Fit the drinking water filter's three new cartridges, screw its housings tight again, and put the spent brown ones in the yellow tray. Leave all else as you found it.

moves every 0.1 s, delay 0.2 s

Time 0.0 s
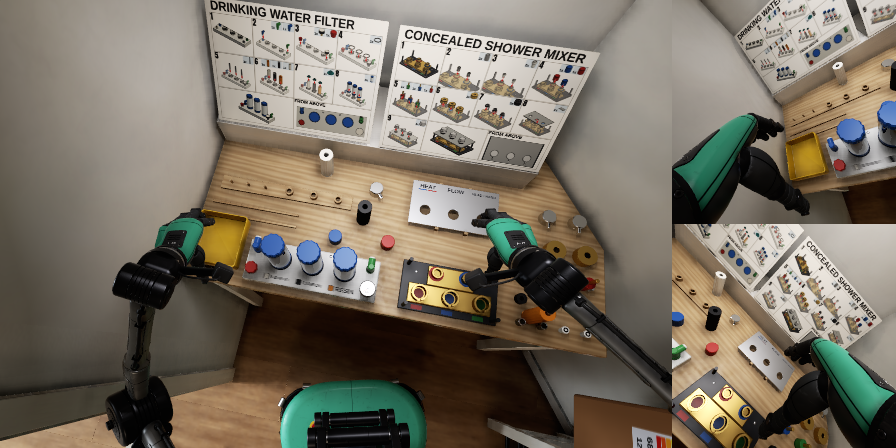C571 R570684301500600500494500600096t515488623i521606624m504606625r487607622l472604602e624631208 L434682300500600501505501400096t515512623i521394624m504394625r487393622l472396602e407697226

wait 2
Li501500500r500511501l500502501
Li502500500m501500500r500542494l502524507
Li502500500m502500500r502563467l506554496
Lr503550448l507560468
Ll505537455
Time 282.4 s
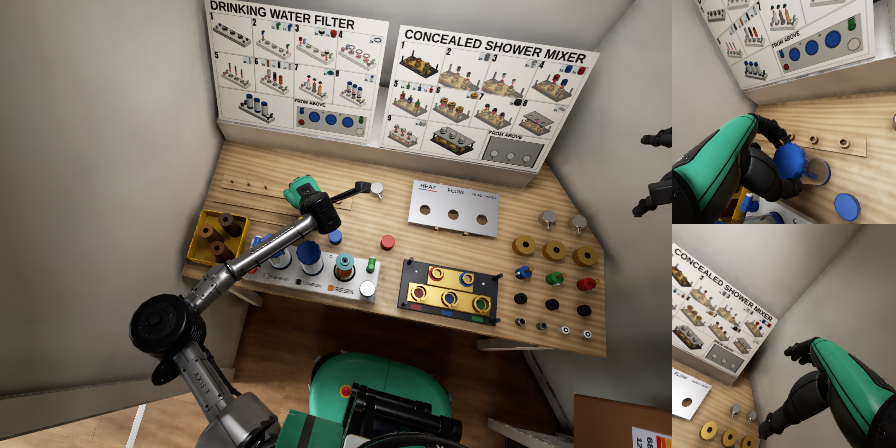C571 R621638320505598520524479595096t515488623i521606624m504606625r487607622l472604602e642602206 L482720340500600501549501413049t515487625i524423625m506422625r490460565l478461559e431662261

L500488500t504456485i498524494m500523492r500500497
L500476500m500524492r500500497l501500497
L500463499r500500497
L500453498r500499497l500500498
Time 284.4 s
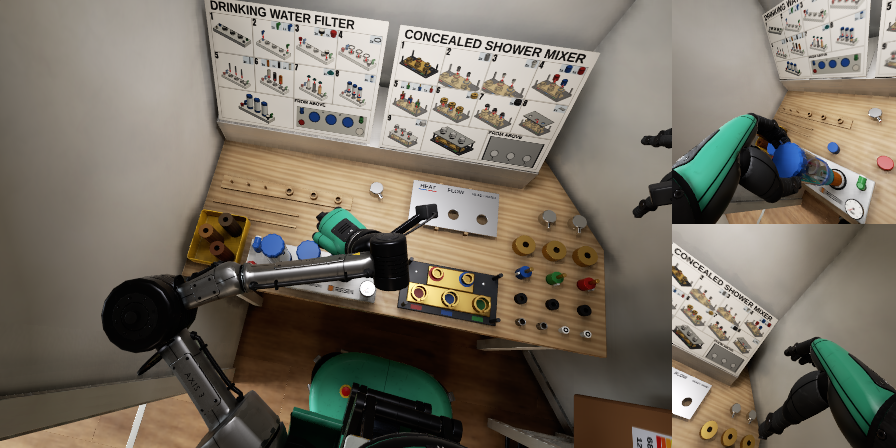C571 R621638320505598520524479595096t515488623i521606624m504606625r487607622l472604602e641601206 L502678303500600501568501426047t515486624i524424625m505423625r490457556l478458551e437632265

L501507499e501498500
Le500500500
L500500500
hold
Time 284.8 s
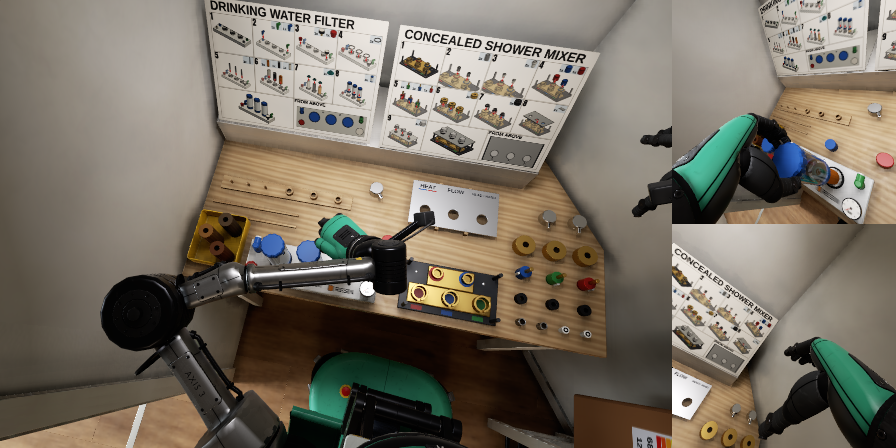C571 R621639320505598520524479595096t515488623i521606624m504606625r487607622l472604602e642602206 L502683303500600501568501426047t515486624i524424625m506423625r490457556l478458551e437631266

hold
L500500500
L500502501t503461488
L500503501500500499500
L499504500
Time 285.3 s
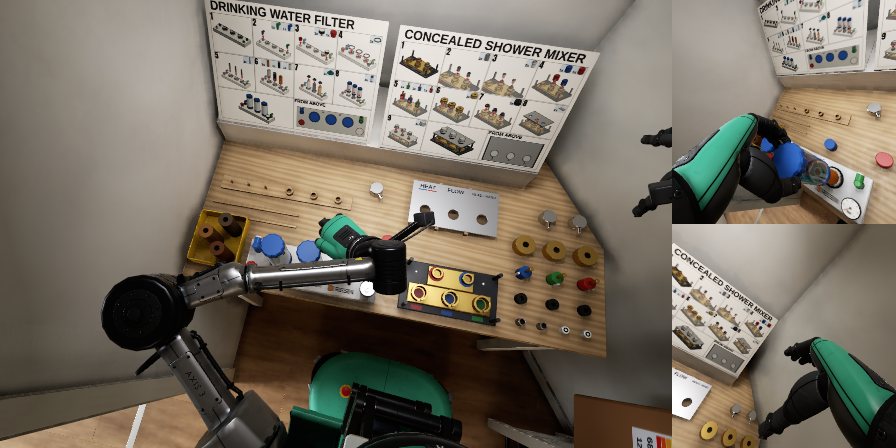C571 R621638320505598520524479595096t515488623i521606624m504606625r487607622l472604602e642602206 L502684303500600501568501426047t515486624i524424625m506423625r490457556l478458551e437631266

L499504499
L500504500
L501503500
L501503500
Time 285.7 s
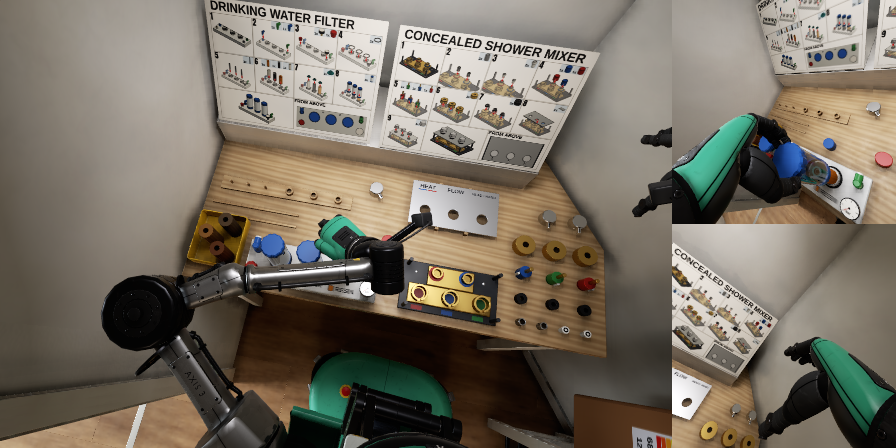C571 R621638320505598520524479595096t515488623i521606624m504606625r487607622l472604602e642602206 L502686303501600501568500426047t515486624i524424625m506423625r490457556l478458551e436632265

L500504500t503462489i498520495m500520494
L500504500
L500503500
hold
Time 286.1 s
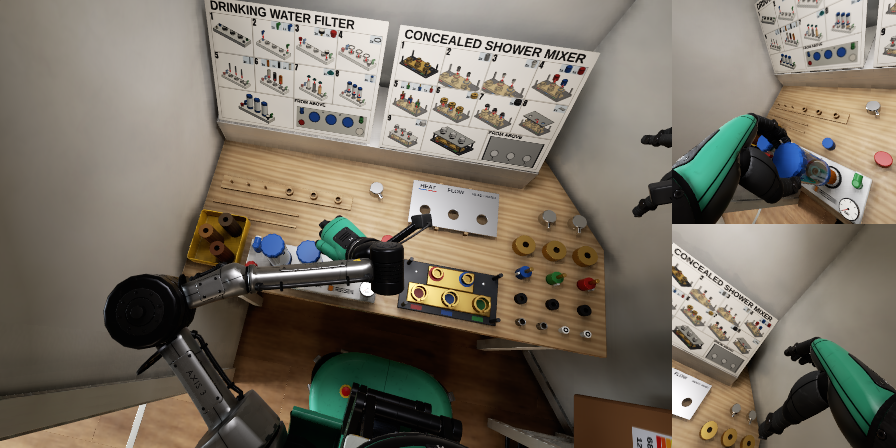C571 R621638320505598520524479595096t515488623i521606624m504606625r487607622l472604602e642602206 L502687303500600501568500426047t515486624i525424625m506423625r490457556l478458551e437633266

hold
hold
L499510500500493500500
L499521500500485500500
L500531500500472500500e523499516
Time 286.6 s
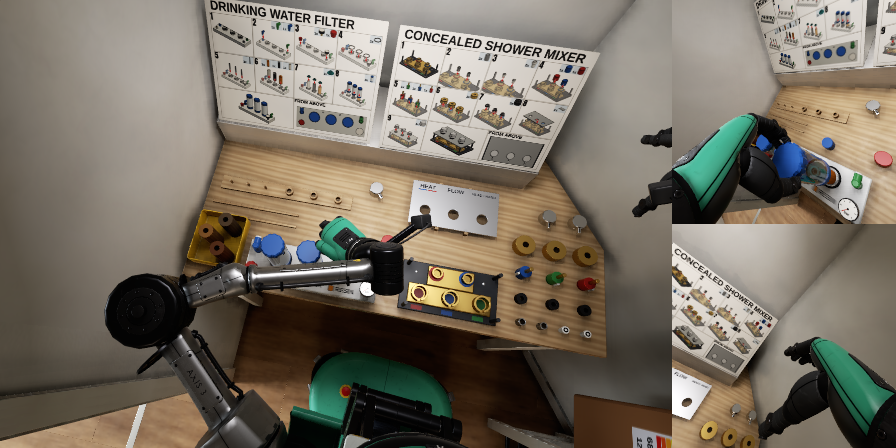C571 R621638320505598520524479595096t515488623i521606624m504606625r487607622l472604602e642602206 L502689303501600501570500429047t515486624i525424625m506423625r490457556l478458551e437633267

L500536500500462500500e532494519
L500533499500466500500e529498516
L500527498500476500500e520505511
L499520499500488500500e510505506
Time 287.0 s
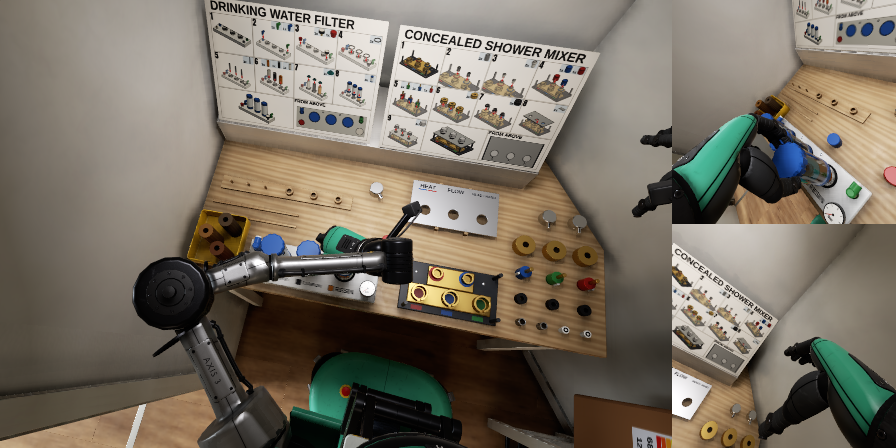C571 R621638320505598520524479595096t515488623i521606624m504606625r487607622l472604602e641601206 L502702303500600501593500463047t515486624i525424625m506423625r490457556l478458551e448633274

L499513500e504506503
L500504501
hold
hold
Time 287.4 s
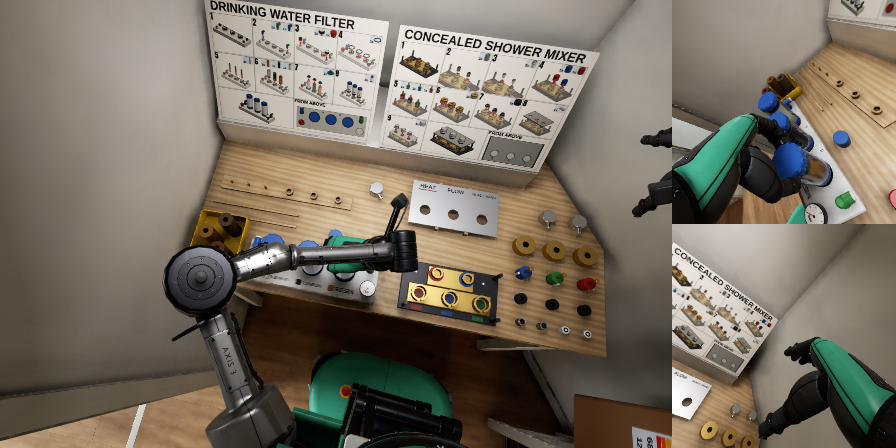C571 R621638320505598520524479595096t515488623i521606624m504606625r487607622l472604602e642602206 L502710303500600501598500478047t515486624i525424625m506423625r490457556l478458551e451635275

Lt505461489
L500501501500501500500
L500500501500505500500
L500500501500511500500
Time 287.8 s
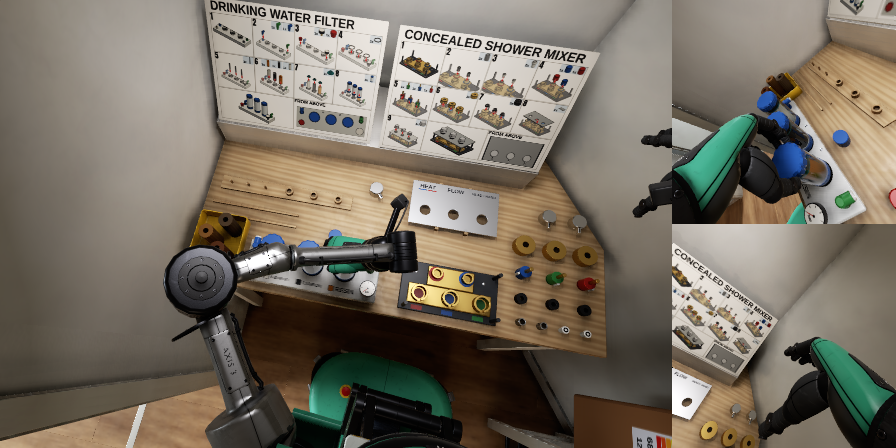C571 R621638320505598520524479595096t515488623i521606624m504606625r487607622l472604602e642602206 L502710303500600501597500477047t515486624i525424625m506423625r490457556l478458551e451635275

L500500501500521500500
L500500501500532500500
L500500501500544500500e472495483
L501500501500554499500
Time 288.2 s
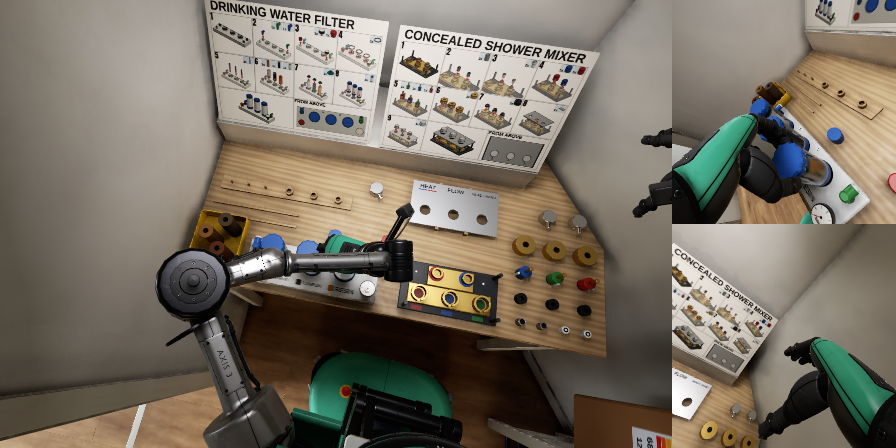C571 R621638320505598520524479595096t515488623i521606624m504606625r487607622l472604602e642602206 L502710303500600500582500443047t516486624i525425625m506423625r490457556l478458551e446635273

L501500501500559499500
L501500501500559499500e450521457
L501500500501557500500
L501500500501555500500
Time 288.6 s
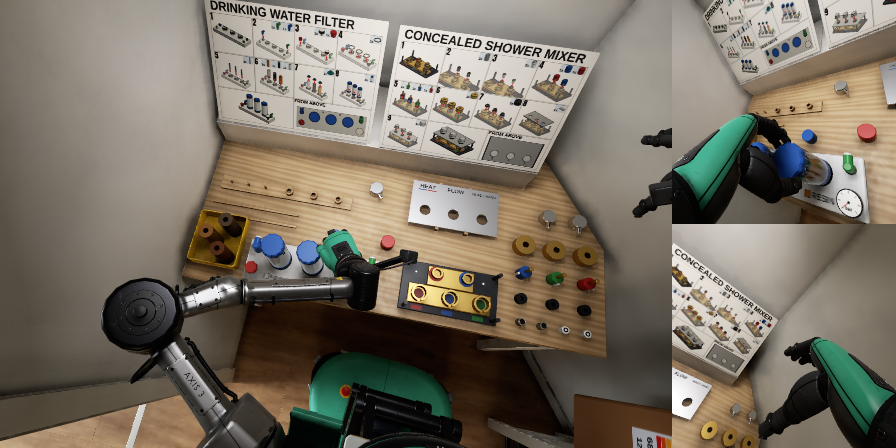C571 R620638320505598520524479595096t515488623i521606624m504606625r487607622l472604602e642602206 L502710303501600499521499402047t516487624i524425625m506424625r490457556l478458551e428638259

L501500500500551499500
L501500500500546499500
L501500500500543499500
L500500500499542499500
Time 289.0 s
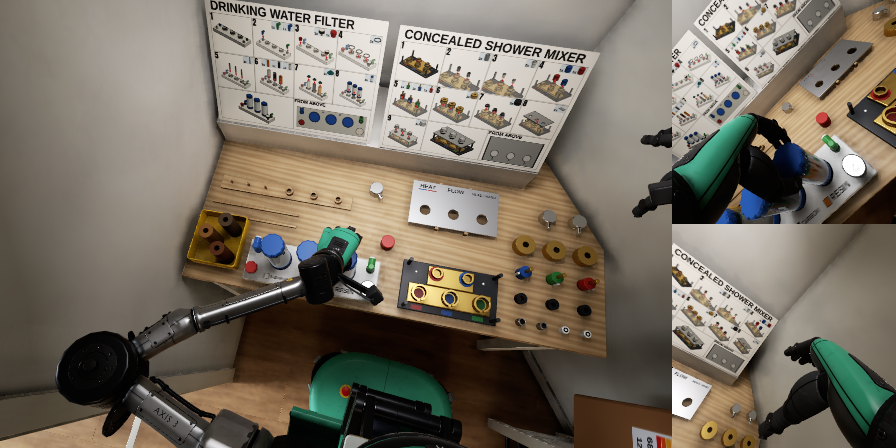C571 R621638320505598520524479595096t515488623i521606624m504606625r487607622l472604602e642602206 L503710304500600500448500415047t517487624i525425625m506424625r490457556l478458551e417645243

L500500500500541499500
L500500500500541500500t501461489i497519496m500518494
L500500499499543500500
Re500500500 L500500500499545500500e514500524
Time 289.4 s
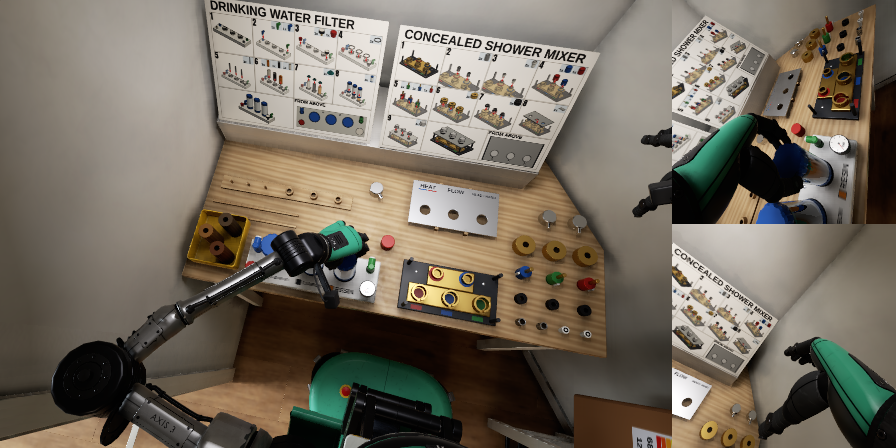C571 R621638320505598520524479595096t515488623i521606624m504606625r487607622l472604602e642602206 L503710304500600500405500468047t518487624i524424625m507424625r490457556l478458551e417645244

L500500500499549500500
L500500499499555500500
L500500499499559500500
L499500500499560501500e539498540
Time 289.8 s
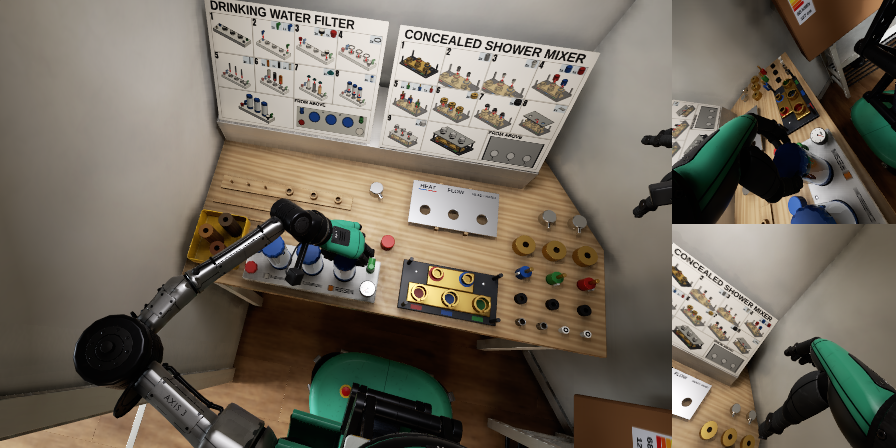C571 R621638320505598520524479595096t515488623i521606624m504606625r487607622l472604602e642602206 L503710303500600500405500531047t518486624i524424625m507424625r490457556l478458551e425645256

L499500500499560501500
L499501500499561501500t499461489e543494532
L499501500500561501500e542491527
L499501501500560502500
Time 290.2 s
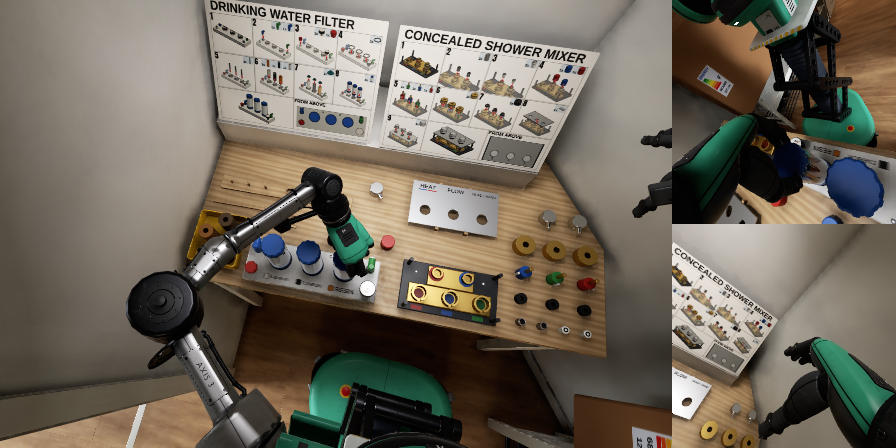C571 R621638320505598520524479595096t515488623i521606624m504606625r487607622l472604602e641602206 L503710303501600500464500593047t517486624i524424625m507423625r490457556l478458551e440644270

L500500501500553502500e530494515
L500500501500541502500
L500500500500526502500
L500500500500512501500
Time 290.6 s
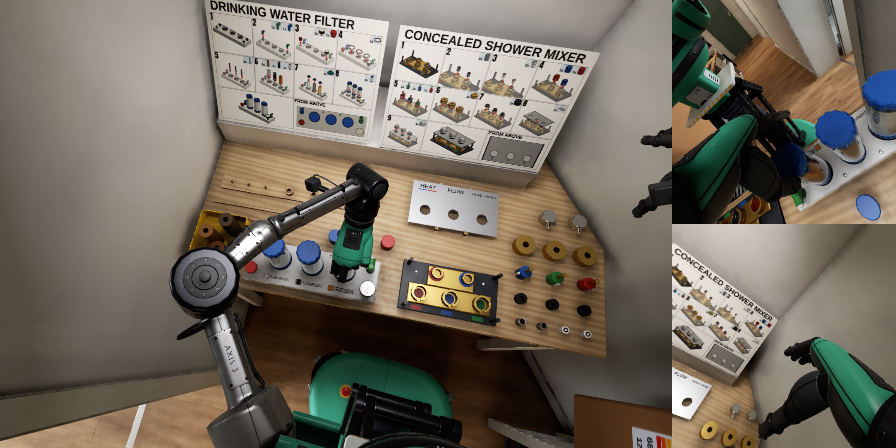C571 R621639320505598520524479595096t515488623i521606624m504606625r487607622l472604602e641602206 L503710303500600500538500592047t515486624i524424625m507423625r490457556l478458551e452641277

hold
hold
hold
L501500500500499500500t501480497i499510499m500510498
L501500500500498500500t501500500i500501500m500501500
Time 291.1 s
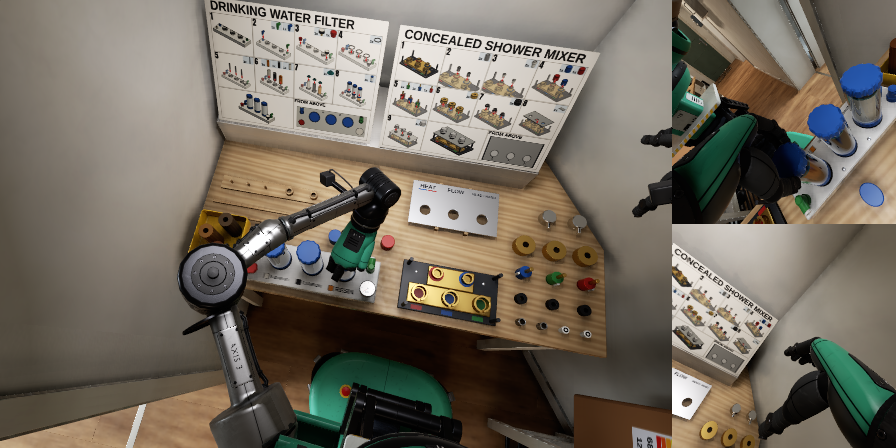C571 R621638320505598520524479595096t515488623i521606624m504606625r487607622l472604602e642602206 L503710303500600500548500588047t515486624i524424625m507423625r490457556l478458551e453641277

L501500500500495500500t500501500i500499500m500499500
L501500500501491500500t500501500i500498500m500499500
L501500500501481500500t500501500i499498500m500498500
L501500500500470500500t500502500i499498500m500498500e489500495
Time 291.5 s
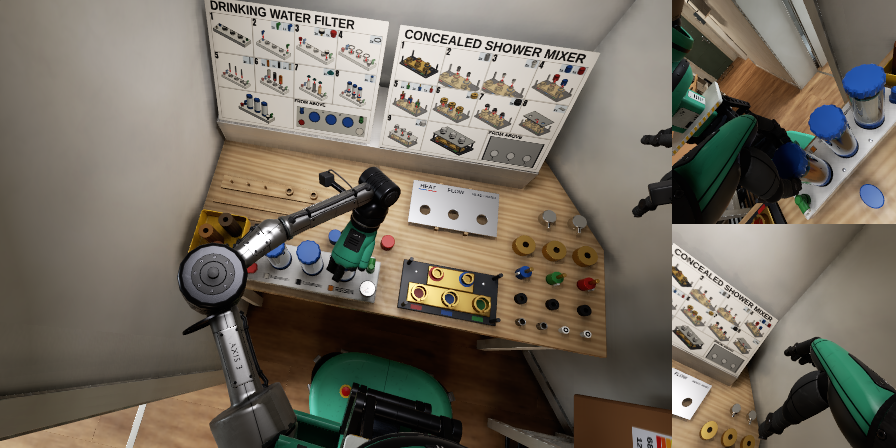C571 R621638320505598520524479595096t515488623i521606624m504606625r487607622l472604602e642602206 L503710303499600500543500590052t515488624i525422626m507421625r490457556l478458551e453641277

L500500500500457500500t500507500i499492500m500492500r500500503l501502503
L500500500500446500500i500490500m500492500r500501504l500501503
L499500500500441499500t500504500i500494500m499495500r500502507l501502505e464504479
L500499500500440499500
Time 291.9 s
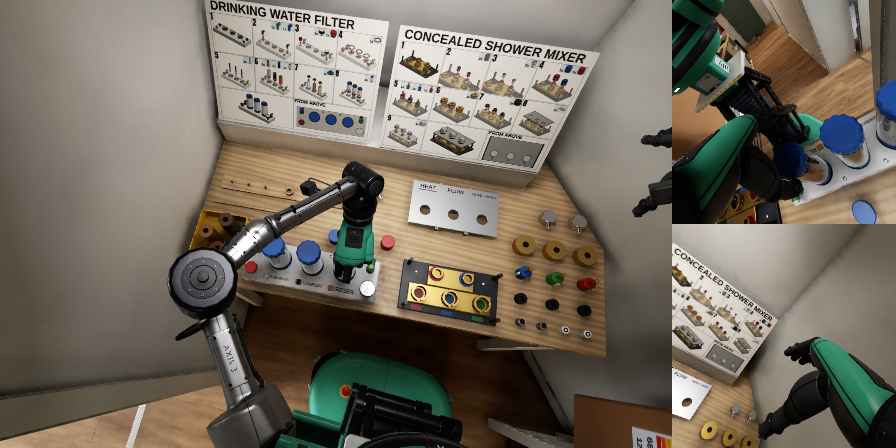C571 R621639320505598520524479595096t515488623i521606624m504606625r487607622l472604602e642602206 L504710303499600500482500598065t515494624i524414626m507413626r490458558l478459553e445643273

L500499500500440499500t500499500i500501500r499500503l500500502
L500499499500440499500r500500502l500500502e459502462
L499499499500440499500r500500502
L500499500501441499500r500500502l500500502
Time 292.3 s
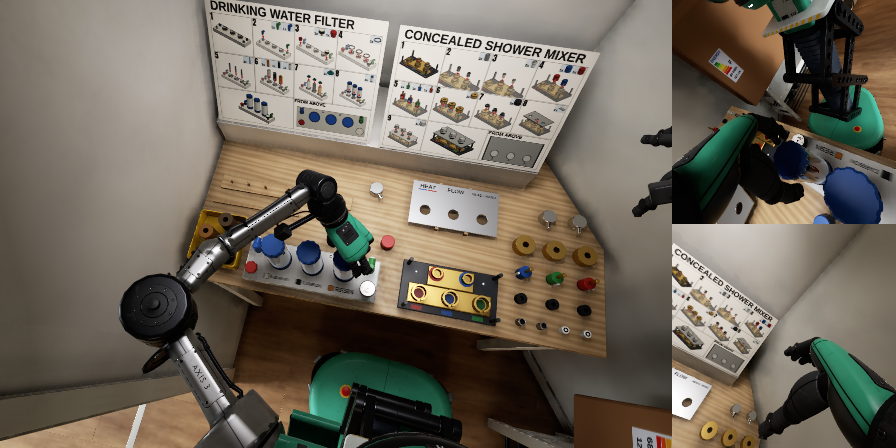C571 R621638320505598520524479595096t515488623i521606624m504606625r487607622l472604602e642602206 L503711304499600499418499557067t515494624i524412626m506412626r490459563l478460556e428644260

L500499500501447499500r500500502
L500499499501454499500l500500501
L500499500501458499500
L500499500501459500500
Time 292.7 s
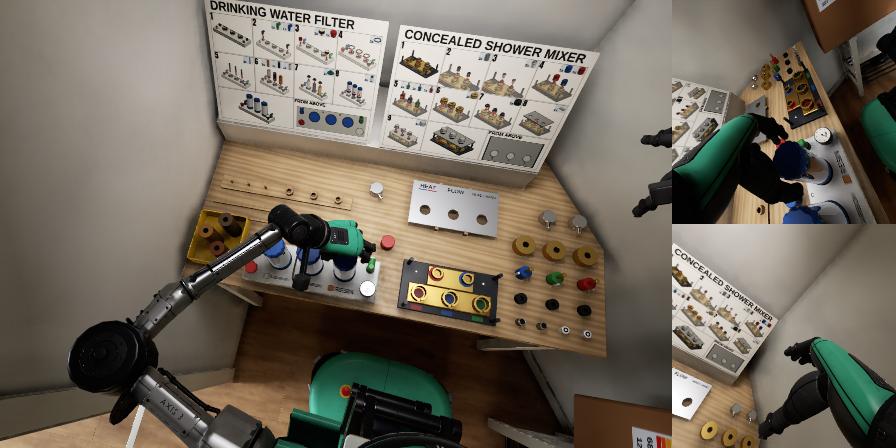C571 R621638320505598520524479595096t515488623i521606624m504606625r487607622l472604602e642602206 L503710304500600499404500471066t515494624i524412626m506412626r490459566l478460559e418646245

L500500499501460500500l501501501
L501500500501459500500
L501499500500457500500
L501499500500455501500e512493523
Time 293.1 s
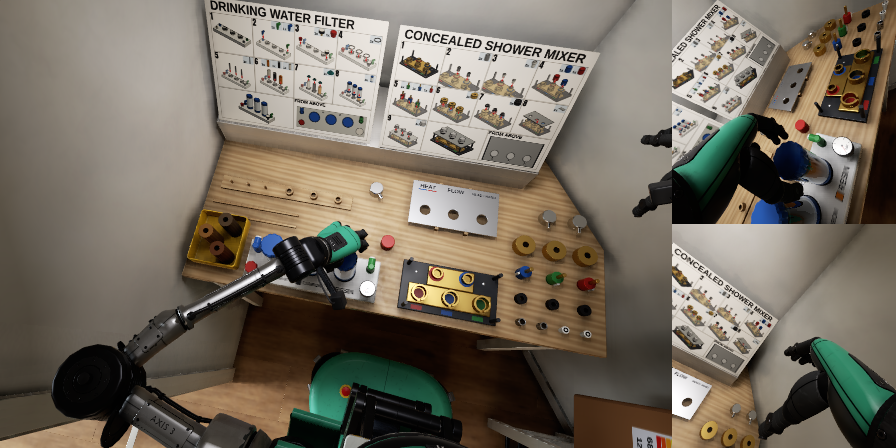C571 R621638320505598520524479595096t515488623i521606624m504606625r487607622l472604602e642602206 L502710304501600500438500421066t515494624i524412626m506412626r490459566l479461560e416647241

L500500500500450501500
L500499501501445501500
L500500500501441501500e540491550
L500500500500440502500
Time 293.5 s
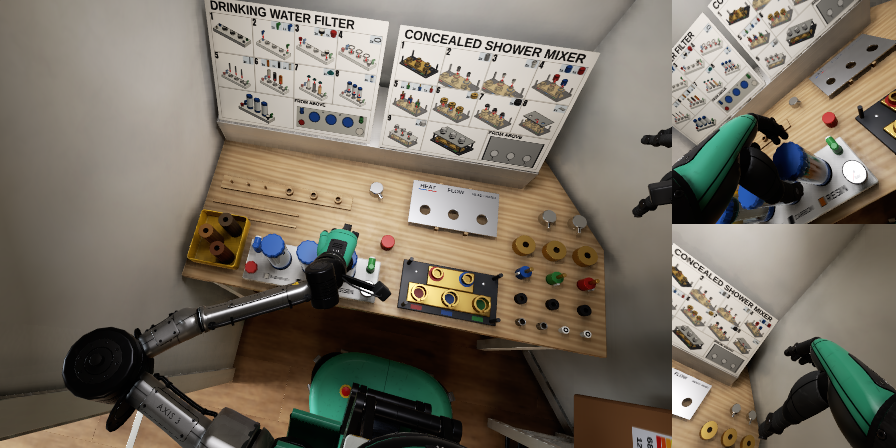C571 R621638320505598520524479595096t515488623i521606624m504606625r487607622l472604602e642601206 L502710303502600500496500400066t515494624i524412626m506412626r490459566l479461560e423645254

L500500500499440502500e550497543
L500500499499440502500e548499535
L500499498499448502500e538494524
L500499498499461502500e528488515
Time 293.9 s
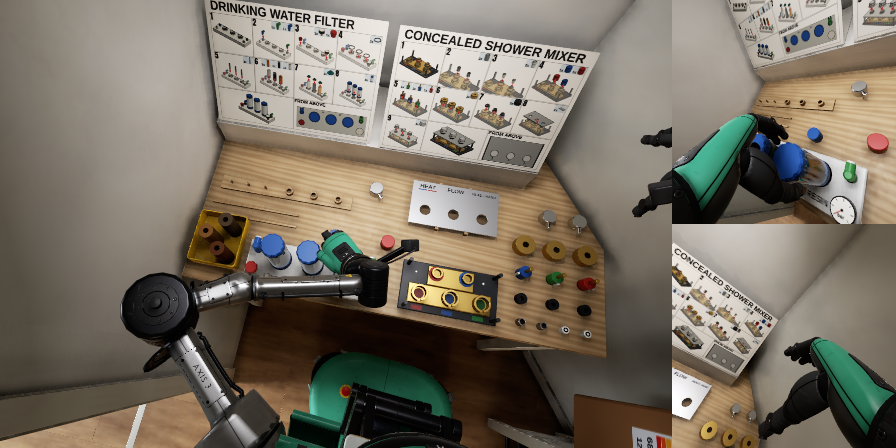C571 R621638320505598520524479595096t515488623i521606624m504606625r487607622l472604602e641602206 L502711303501600501582500443066t515494624i524412626m506412626r490459566l479461560e442643271

L500497499499476501500
L500500499499490501500
hold
hold
